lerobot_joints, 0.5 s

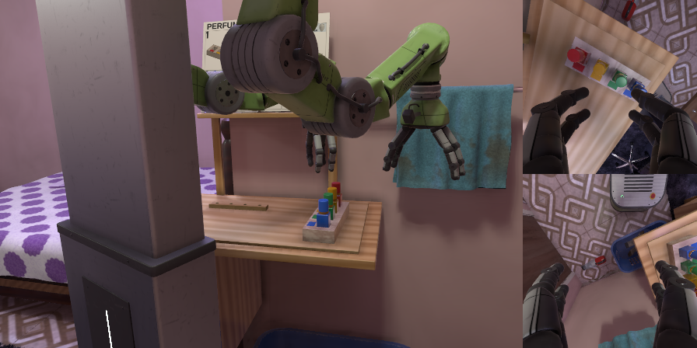R joints 6 -25 74 65 120 148 23, 459 -235 238, 2 0 -100, -1 100 0, 126, tips 18 -74 147, 18 74 147, -18 74 147, -18 -74 147. L joints -15 -2 62 43 133 129 -162, 530 77 195, 0 0 -100, -65 -76 0, 60, tips 19 38 147, 18 -38 147, -18 -38 147, -18 38 147. Torso joints 828. Base. Camera -461 -593 472, 72 65 -24, 66 -75 -4
{"right_j1.pos": 5.8, "right_j2.pos": -24.9, "right_j3.pos": 73.8, "right_j4.pos": 65.2, "right_j5.pos": 120.0, "right_j6.pos": 148.0, "right_j7.pos": 23.4, "right_grip.pos": 100, "right_thumb_x.pos": 18.4, "right_thumb_y.pos": -74.0, "right_thumb_z.pos": 146.6, "right_index_x.pos": 18.4, "right_index_y.pos": 73.7, "right_index_z.pos": 146.7, "right_middle_x.pos": -18.4, "right_middle_y.pos": 73.7, "right_middle_z.pos": 146.7, "right_ring_x.pos": -18.4, "right_ring_y.pos": -73.8, "right_ring_z.pos": 146.7, "left_j1.pos": -15.0, "left_j2.pos": -1.8, "left_j3.pos": 61.6, "left_j4.pos": 43.5, "left_j5.pos": 133.4, "left_j6.pos": 129.4, "left_j7.pos": -162.2, "left_grip.pos": 47, "left_thumb_x.pos": 18.6, "left_thumb_y.pos": 37.6, "left_thumb_z.pos": 146.6, "left_index_x.pos": 18.4, "left_index_y.pos": -38.0, "left_index_z.pos": 146.6, "left_middle_x.pos": -18.4, "left_middle_y.pos": -38.0, "left_middle_z.pos": 146.8, "left_ring_x.pos": -18.4, "left_ring_y.pos": 37.9, "left_ring_z.pos": 146.9, "t1.pos": 828.3, "forward.pos": 0.0, "left.pos": 0.0, "turn_left.pos": 0.0}

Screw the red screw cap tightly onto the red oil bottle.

{"done": true}
